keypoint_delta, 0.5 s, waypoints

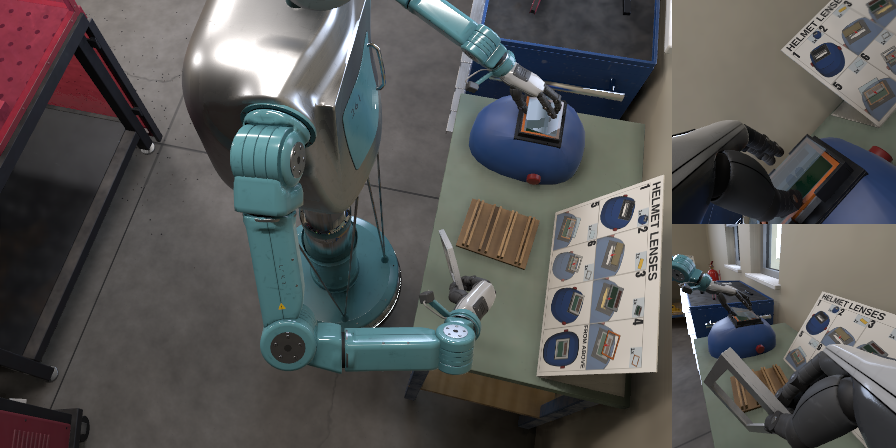R 186 1160 372, -25 81 53, 91 0 42, 0, tips 16 39 123, 21 52 125, 5 51 124. L 409 1241 845, 27 96 -12, -88 30 38, 51, tips 15 -41 124, 21 -106 124, 4 -106 125. Base. Camera 2244, -5 91 40, 100 6 0

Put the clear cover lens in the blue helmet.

R500500500t507537478i498477488m500491495 L492504502504498498496501501t500500500i500500500m500500500
